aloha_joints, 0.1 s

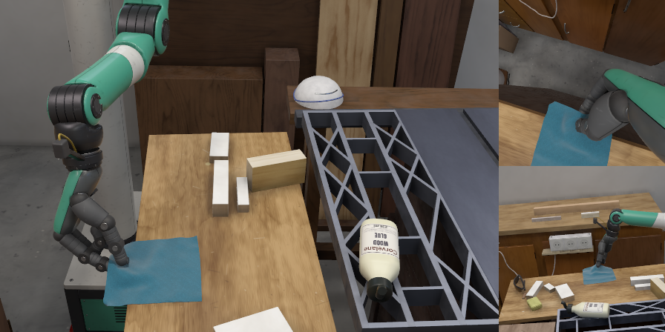R joints 99 30 68 8 -80 93, 45 -715 18, 66 -36 -66, -72 -5 -69, 0, tips 20 47 152, 25 67 154, 9 55 86. Camera 256 -1467 718, 1 83 -56, 100 0 2
[1.726, 0.522, 1.179, 0.147, -1.393, 1.620, 0.00, 0.020, 0.047, 0.152, 0.025, 0.067, 0.154, 0.009, 0.055, 0.086]

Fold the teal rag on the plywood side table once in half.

[1.687, 0.506, 1.255, 0.034, -1.434, 1.646, 0.04, 0.022, 0.041, 0.153, 0.024, 0.075, 0.155, 0.009, 0.055, 0.093]
